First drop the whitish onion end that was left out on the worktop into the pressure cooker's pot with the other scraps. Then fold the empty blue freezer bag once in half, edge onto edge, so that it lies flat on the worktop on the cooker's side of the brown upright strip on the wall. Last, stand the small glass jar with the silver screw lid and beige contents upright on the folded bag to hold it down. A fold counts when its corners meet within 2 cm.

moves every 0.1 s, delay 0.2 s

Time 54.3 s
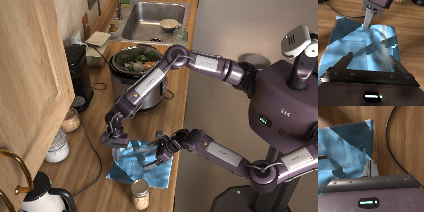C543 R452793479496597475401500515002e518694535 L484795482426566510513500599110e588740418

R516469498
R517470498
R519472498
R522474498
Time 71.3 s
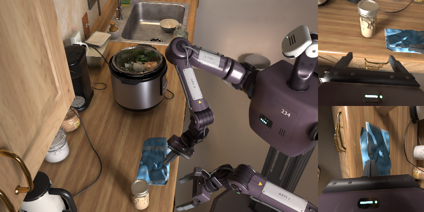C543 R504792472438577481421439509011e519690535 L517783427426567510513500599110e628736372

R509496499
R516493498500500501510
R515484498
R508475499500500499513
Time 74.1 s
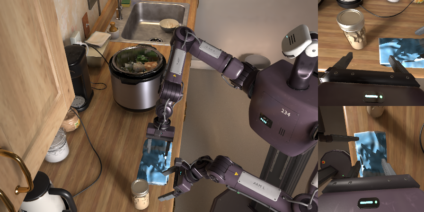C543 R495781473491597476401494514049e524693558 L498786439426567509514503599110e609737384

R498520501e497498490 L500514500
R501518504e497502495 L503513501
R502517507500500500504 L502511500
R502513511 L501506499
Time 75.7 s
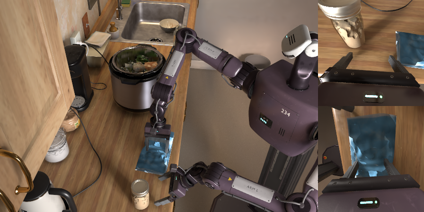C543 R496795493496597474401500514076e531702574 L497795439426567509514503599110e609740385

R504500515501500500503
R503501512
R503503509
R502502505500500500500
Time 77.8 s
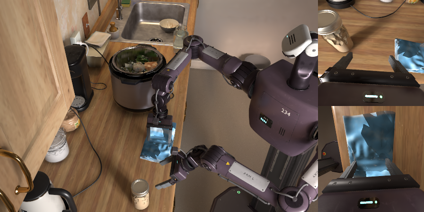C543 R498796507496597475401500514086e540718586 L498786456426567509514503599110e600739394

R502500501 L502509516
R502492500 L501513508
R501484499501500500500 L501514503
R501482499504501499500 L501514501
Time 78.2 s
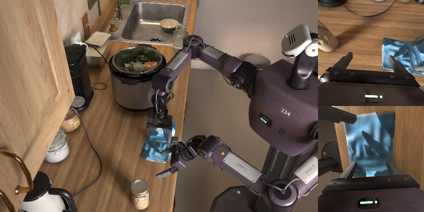C543 R498796507497597475401500514086e540718586 L498789466426567508514503599110e597741399

R502485501509502498500 L502512500
R502486502513502498500 L502507500
R503485502515502497500
R503484502516503497500e485451460
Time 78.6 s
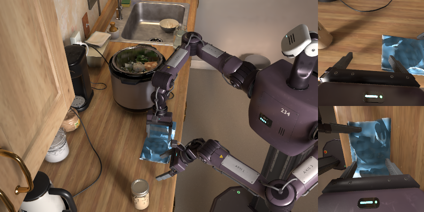C543 R498789507498599484401501516086e535704580 L498794467426567509514503599110e598743399

R502483503516503497500e489452454
R501483503517503497500e492457451
R502483503517503497500e495464449 Le497496502
R503485502515502497500e498470452
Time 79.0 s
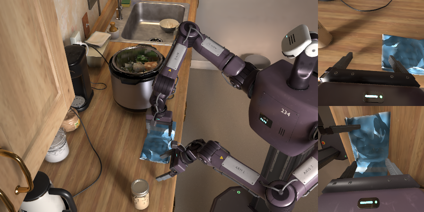C543 R499782509503600509402501521086e530684561 L498794467426566509514502599110e598743399

R502486502512502497500e501477458
R502489502509502498500e501486468
R502493502507501499500
R501496501
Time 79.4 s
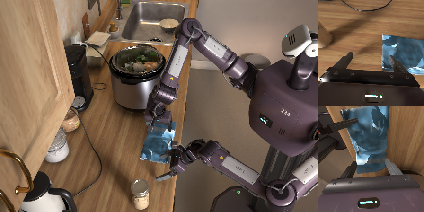C543 R499776509508595529403501524086e530674544 L498795467426566509514502599110e598742399

hold
hold
hold
R503501510501500500503
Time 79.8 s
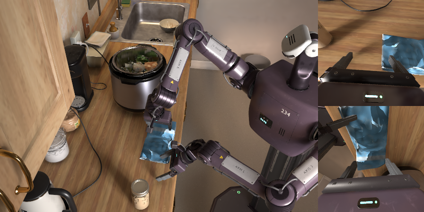C543 R499775510509594533403500525086e530673541 L498794467426566509514502599110e598742399

R505503521502500500506
R506505526502500500500
R506507526502500500500
R505511520
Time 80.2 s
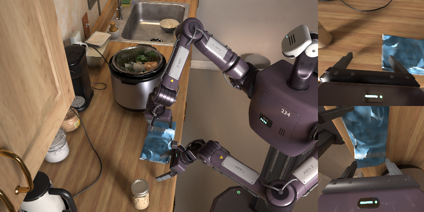C543 R500776517509593535403500525086e530674546 L498795467426566509514502599110e598742399

R503514515501500500500
R503516512
R503516509
R503515508
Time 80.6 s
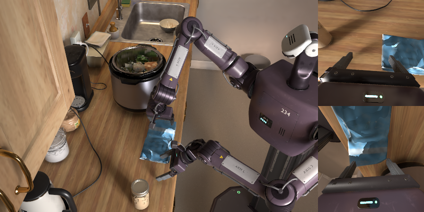C543 R502783525509593537403500525092e530676550 L498794467426566509514502599110e598742399

R502514508
R502514507
R502513505
R502511504
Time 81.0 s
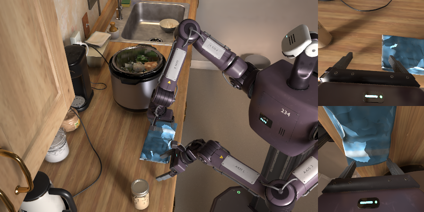C543 R502790528509593537403500525092e528680552 L498794467426566509514502599110e598742399

R502511504
R502509505
R503506507
R503506508
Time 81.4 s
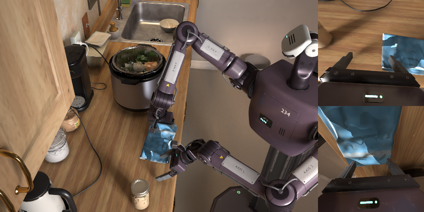C543 R502794530509593537403499525092e527682552 L498794467426566509514502599110e598742399

R503505507
hold
R502502503
hold
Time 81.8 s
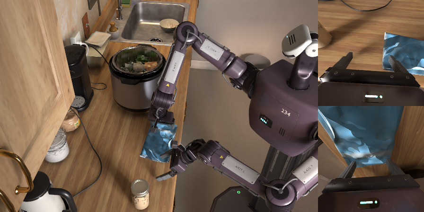C543 R503796532509593536403499525092e527683554 L498795467426566509514502599110e598742399

hold
R502493500 L503493498
R501483497 L506485497
R500474489 L512480495
R500469481 L517481492
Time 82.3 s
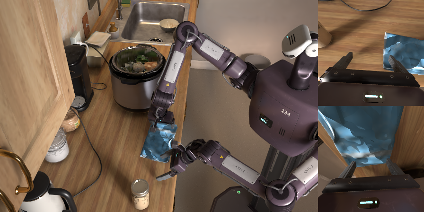C543 R502794532509593536403500525092e528681555 L499793467426567509514503599110e598742398

R500467476 L516484491
R498468476 L511489493
R498475481 L506494497
R499483488
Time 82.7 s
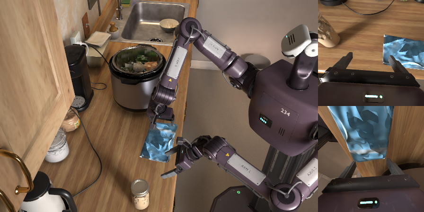C543 R502781523509593537403499525092e531675549 L505786464426567509514503599110e601741394

R500492494
R501497498
hold
hold
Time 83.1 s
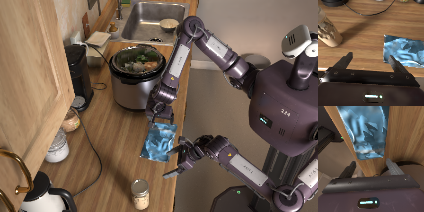C543 R500775519509593537403500525092e531673547 L505785464426567509514503599110e601741394

hold
hold
L502499499
hold
L502499499
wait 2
R502508504 L495502504
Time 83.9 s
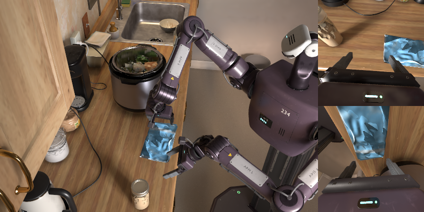C543 R501775519509593537403500525092e531673547 L505785463426567509514503599110e601741393

R503518507500500500497 L490506509
R504525510 L490509510e491499511
R504527511 L493511507
R504525509 L498512504
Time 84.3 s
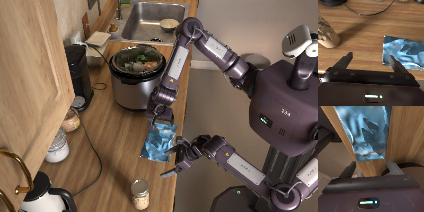C543 R501782521510592537403500525092e529676548 L502788466426567508514503599110e599741397

R504521506 L503513501
R503516505 L503512500
R503513504 L503511500
R502511503 L502506500
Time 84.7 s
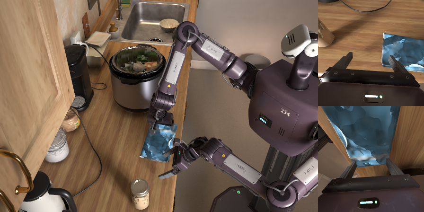C543 R502792525510592537403500525089e526681549 L501793467426567508514503599110e599743398

R501510502
R501505501500500500497
R501501500500500500496
R501501501500498500509
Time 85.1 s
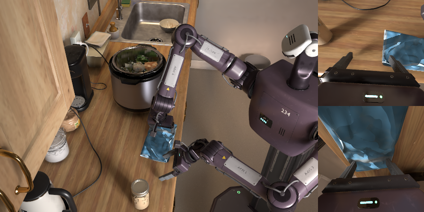C543 R502796526509592537403500525089e525682548 L501794467426566509514503599110e599743398

R502501502500496500500
R502501503500495500500
R502501503500494500500
R502501503500494500500
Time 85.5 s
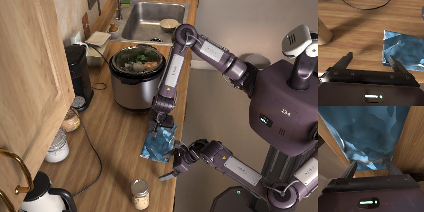C543 R502796526508593537402500521088e526682549 L501795467426566509514502599110e599743398

R502501504500494500500
R502501504500494500500
R502501503500495500500
hold
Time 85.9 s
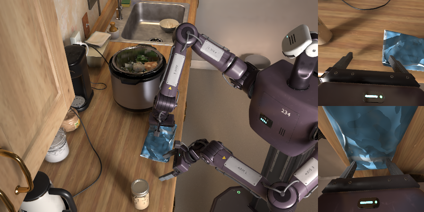C543 R503796527504593537401500512088e526681550 L501795467426566509514502599110e599743398

hold
hold
R502492501 L503493499
R502483501 L505484499
R504477501 L504474499499500500500e496490499
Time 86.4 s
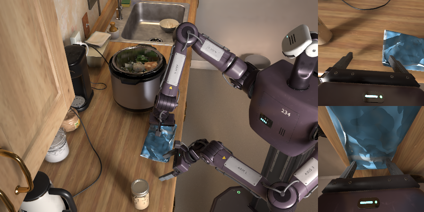C543 R503796527504593537401500510088e527681550 L501794467426567509514502599110e599743398

R508475502499499500500 L503470499
R513471507496500500500e521482519 L501462500
R517468513494500501500e530478527 L500456500
R521464516493500501500e539477530 L499454497
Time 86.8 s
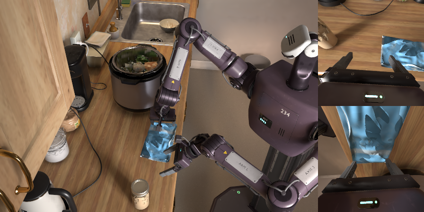C543 R505786528504593536400500509088e534675557 L502783467426567509514503599110e597739397

R523463516493500501500e544482532 L498455490
R523462516493500501500 L495466475500502500500
R522462515493500500500 L492479462501504500500
R520466513494500500500 L491491455501505500500
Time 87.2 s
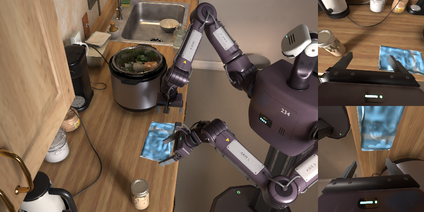C543 R513770535502597525400499509088e554668573 L501764464426567509515503599110e596732396

R517471512495500500500 L492498453501504500500
R513478510497500500500 L492501453501504500500
R509485507498501500500 L491501455501504500500
R505492504 L492501459501504500500
